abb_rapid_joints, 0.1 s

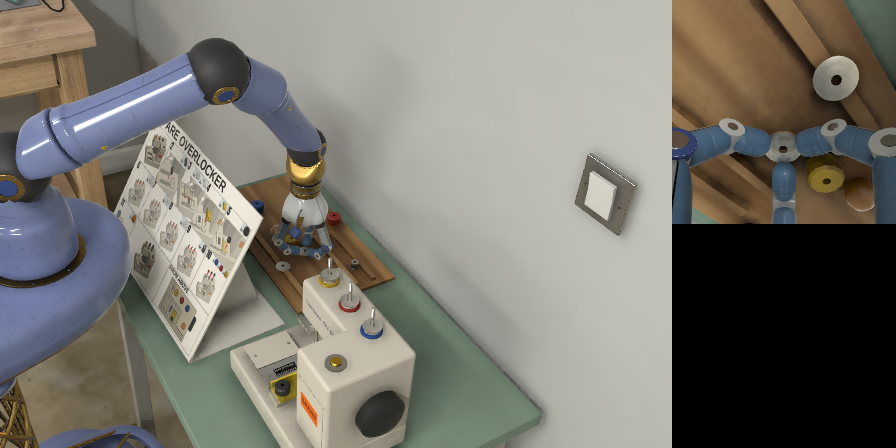R joints 35 61 30 93 -44 39 -79, 546 -117 23, 0 0 -100, -11 99 0, 21, tips 0 -19 133, 16 9 133, -16 9 133. Torso joints 572. Base. Camera -288 -1024 1037, 57 56 -61, 72 -69 4
MoveAbsJ [34.6,60.6,29.7,92.7,-43.5,38.6,-79.0], vmax, fine, tool0;
g_MoveTo 21.0;
Set_thumb [0.0,-19.3,132.6];
Set_index [15.8,8.7,132.9];
Set_middle [-15.7,9.2,132.8];
Set_torso [571.7];
Set_base [0.0,0.0,0.0];

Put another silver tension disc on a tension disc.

MoveAbsJ [35.2,59.1,30.5,93.2,-42.7,39.7,-79.5], vmax, fine, tool0;
g_MoveTo 6.1;
Set_thumb [0.0,-13.8,128.9];
Set_index [7.6,4.0,127.1];
Set_middle [-8.6,5.1,128.6];
